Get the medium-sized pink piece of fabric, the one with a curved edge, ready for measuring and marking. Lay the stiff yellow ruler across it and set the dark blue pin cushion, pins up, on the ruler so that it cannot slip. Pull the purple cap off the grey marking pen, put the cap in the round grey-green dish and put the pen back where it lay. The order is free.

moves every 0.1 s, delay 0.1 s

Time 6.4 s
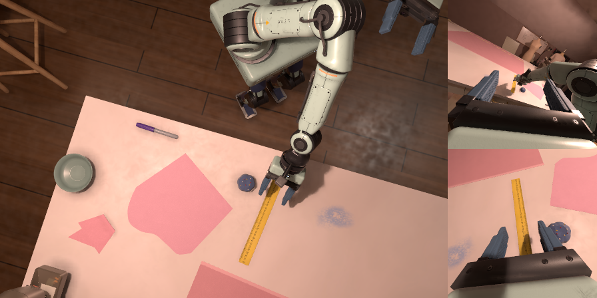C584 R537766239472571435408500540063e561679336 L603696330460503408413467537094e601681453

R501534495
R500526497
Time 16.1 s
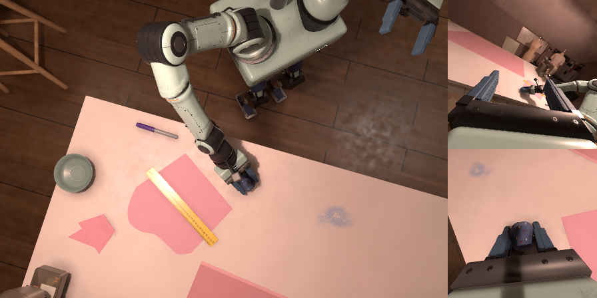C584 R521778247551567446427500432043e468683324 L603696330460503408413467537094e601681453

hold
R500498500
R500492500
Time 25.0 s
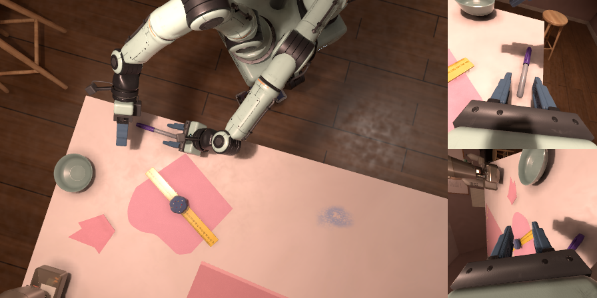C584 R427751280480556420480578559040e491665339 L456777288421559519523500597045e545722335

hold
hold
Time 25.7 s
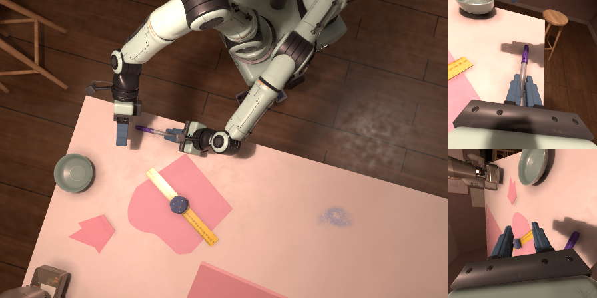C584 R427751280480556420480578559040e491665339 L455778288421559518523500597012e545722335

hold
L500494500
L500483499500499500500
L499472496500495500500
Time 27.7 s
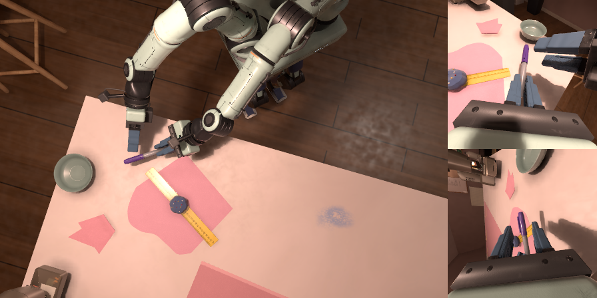C584 R434755276480556420480578559040e491665338 L452760274424559474468500595012e541705346

R496509486
R495513480500501500500
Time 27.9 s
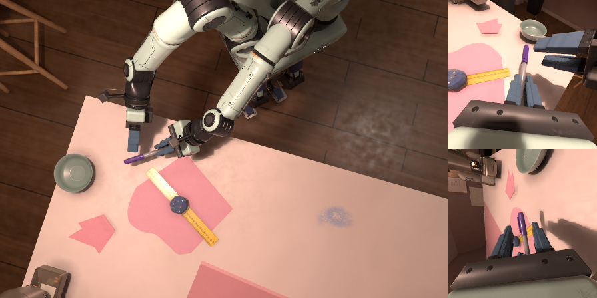C584 R433756275480556420480578559040e491665338 L452760274424559474468500595012e541705345

R494516477
R495515478
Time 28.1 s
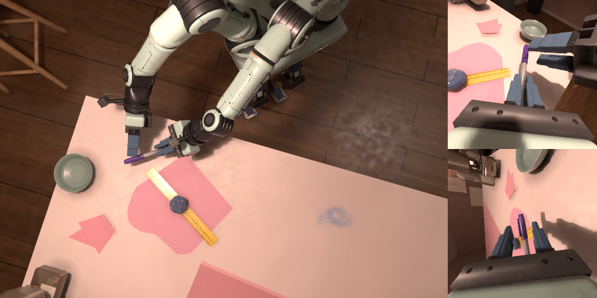C584 R433758272480556420480578559040e488666337 L452760274424559474468500595012e541705345

R496513481
R497509487
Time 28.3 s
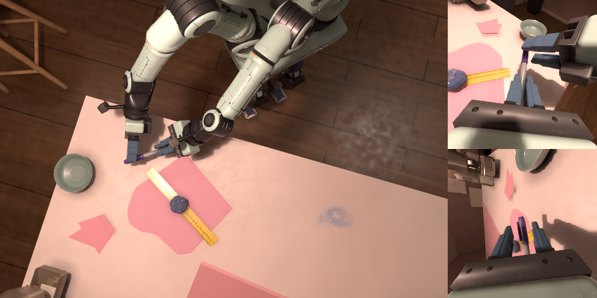C584 R432760268480556420480578560040e485668336 L452760274424559474468500595012e541705345

hold
hold
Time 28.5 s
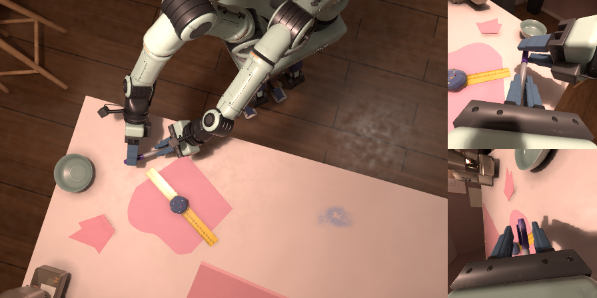C584 R431762266480556420480578559040e483669335 L452760274424559474468500595012e541705345

hold
hold
R500500500500500500468
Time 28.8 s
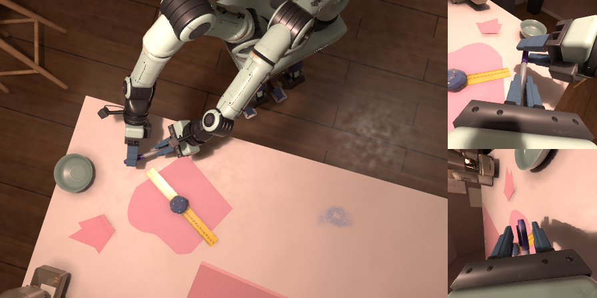C584 R431762266480556420480578559040e483669335 L452760274424559474468500595012e541705345

hold
hold
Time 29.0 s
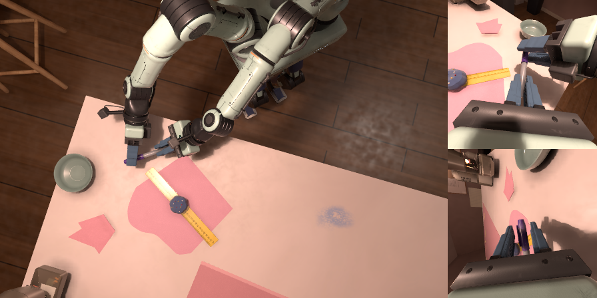C584 R431762266480556420480578559019e483669335 L452760274424559474468500595012e541705345

hold
hold
L500500500
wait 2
R495500499
R489500497
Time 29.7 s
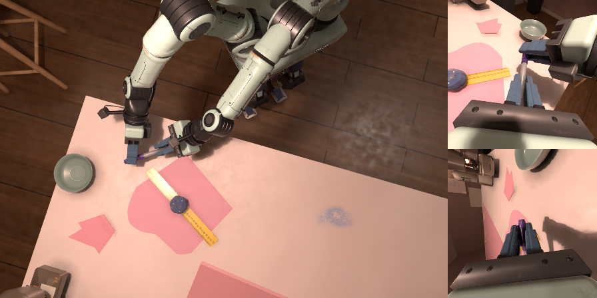C584 R431762266480556420480578559017e483669335 L452761274424559474468500595012e541705345

R480500494
R472500491
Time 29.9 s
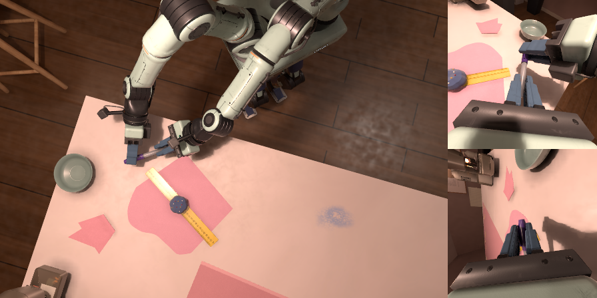C584 R431762266480556420480578559017e482670335 L451761274424559474468500595012e541705346

R471500490
R473500490
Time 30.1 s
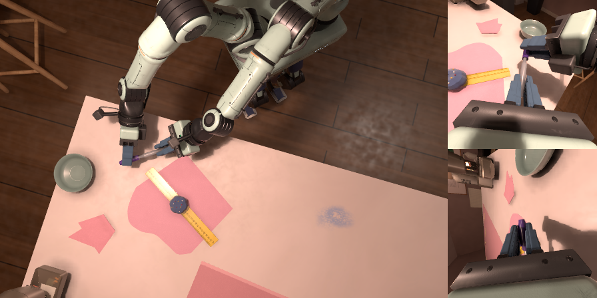C584 R427762264480556420480578560017e480671334 L452761274424559474468500595012e541705345

R480500493
hold
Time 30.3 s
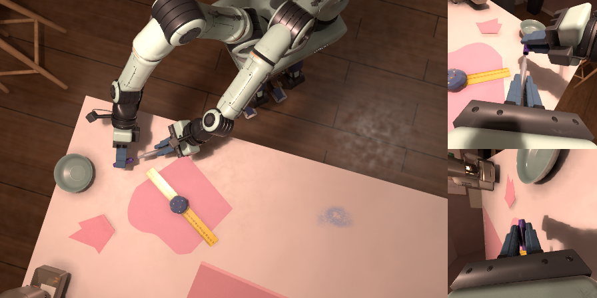C584 R422762263480556420480578560017e477672334 L452761274424559474468500595012e541705345

hold
hold
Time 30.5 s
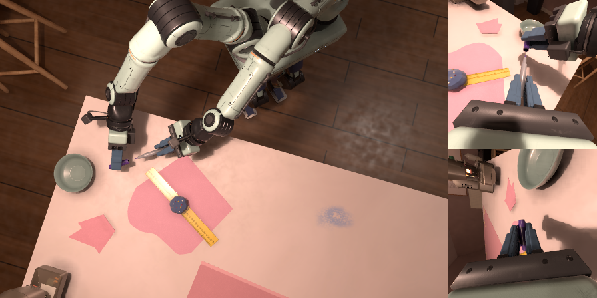C584 R420762262480556420480578559017e475674333 L452760274424559474468500595012e541705345

hold
R495500500503498502500
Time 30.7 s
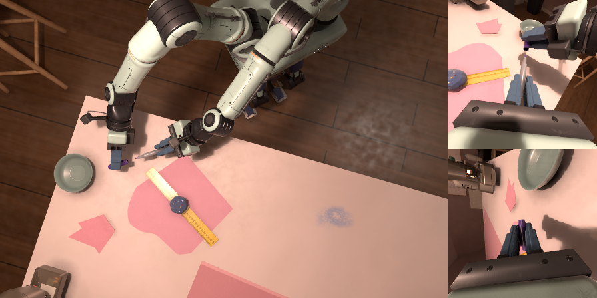C584 R419762262480556420480578559017e475674333 L452760274424559474468500595012e541705345

R490499499506495505500
R483499497510492508500
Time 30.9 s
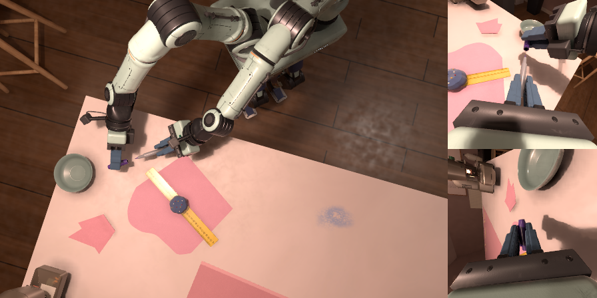C584 R419762262480557420479577560017e475674333 L452760274424559474468500595012e541705345

R479499496513490510500 L500500501
R475499496515488512500 L501502504500503500500
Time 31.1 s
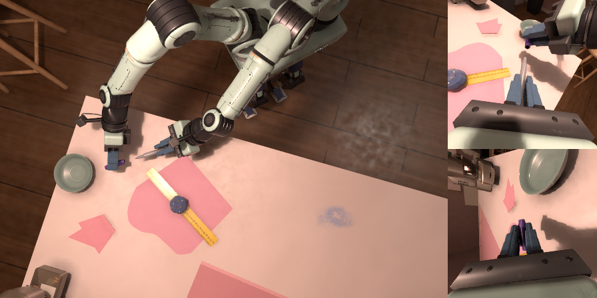C584 R416762261481560422473573563017e475674333 L452760274424559474468500595012e541705345

R472498496516487513500 L502504508500508500500
R470498496517487513500 L503507513500514500500
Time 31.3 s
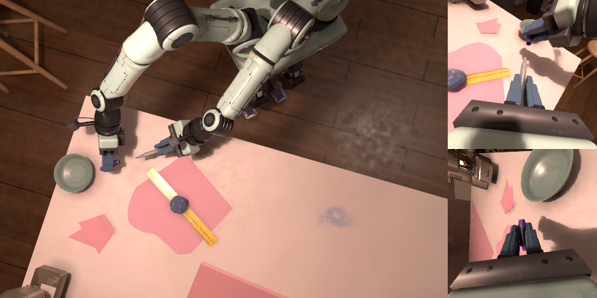C584 R413762261482565426464565567017e473675332 L452761274423559475469501595012e541705345

R470498496517487513500 L504509517500519500500
R470498497517487514500 L505510520500523500500
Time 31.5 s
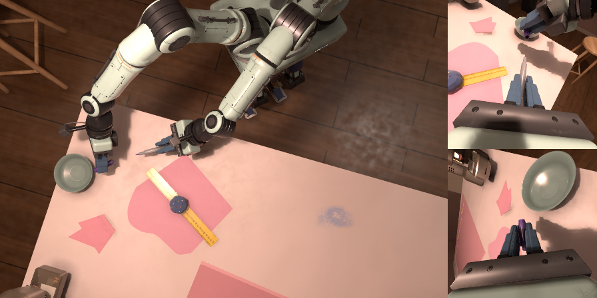C584 R408761260483570431455557569017e472677331 L452762276422559480476501597012e542705344

R470498497517487514500 L506511522500525500500
R469498497517487514500 L506512523501526500500
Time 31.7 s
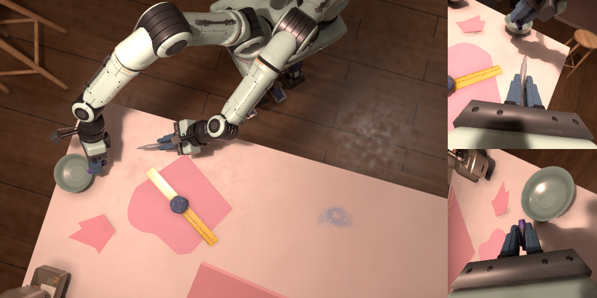C584 R403761259482575436446547570017e470678330 L453763279420559490488501599012e544707342

R469498497518487514500 L506514523500526500500
R469498497518487513500 L506520521500523500500
